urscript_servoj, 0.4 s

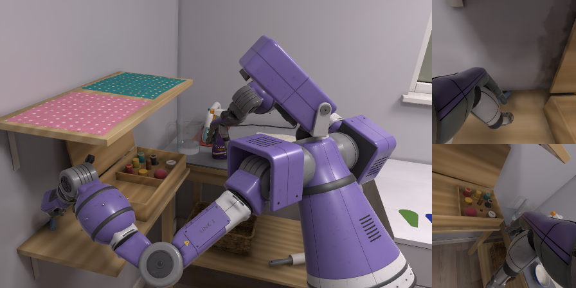R joints 138 10 -80 117 -106 104 -77, 413 76 183, 0 0 -100, 100 0 0, 96, tips 15 -12 123, 21 106 124, 4 106 125, -13 107 122. L joints 24 58 40 96 57 -78 49, 463 571 70, 36 -37 -86, -59 -80 10, 10, tips 16 -29 124, 16 -63 125, 6 -44 74, -10 -40 65. Torso joints 356. Base. Camera -469 758 676, 73 -56 -40, -58 -81 6
servoj([2.4067, 0.1777, -1.4012, 2.0482, -1.8473, 1.8185, -1.3359]) # right
rq_move(0) # right
set_thumb([0.015, -0.012, 0.123]) # right
set_index([0.021, 0.106, 0.124]) # right
set_middle([0.004, 0.106, 0.125]) # right
set_ring([-0.013, 0.107, 0.122]) # right
servoj([0.4197, 1.0196, 0.7057, 1.6753, 0.9992, -1.3621, 0.8531]) # left
rq_move(230) # left
set_thumb([0.016, -0.029, 0.124]) # left
set_index([0.016, -0.063, 0.125]) # left
set_middle([0.006, -0.044, 0.074]) # left
set_ring([-0.010, -0.040, 0.065]) # left
set_torso([0.356])
set_base([0.000, 0.000, 0.0000])

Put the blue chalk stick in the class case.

servoj([0.4162, 0.9594, 0.6988, 1.7497, 0.8153, -1.3250, 1.0614]) # left
rq_move(219) # left
set_thumb([0.015, -0.027, 0.125]) # left
set_index([0.015, -0.067, 0.126]) # left
set_ring([-0.010, -0.041, 0.066]) # left
